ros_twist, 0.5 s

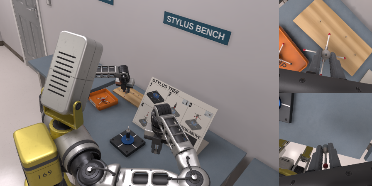R 363 -150 187, 0 0 -100, 65 -76 0, 15. L 567 419 96, 32 29 -90, 68 -73 0, 21. Base. Camera -114 -633 927, 50 66 -56, 82 -56 7

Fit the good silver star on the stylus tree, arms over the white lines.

right_twist: {linear: {x: 0.000, y: 0.000, z: 0.000}, angular: {x: 0.00, y: 0.00, z: 0.00}}
right_gripper: {position: 0.000}
left_twist: {linear: {x: -0.114, y: -0.200, z: 0.055}, angular: {x: 0.00, y: 0.01, z: -0.33}}
left_gripper: {position: 0.000}
cmd_vel: {linear: {x: 0.000, y: 0.000}, angular: {z: 0.000}}
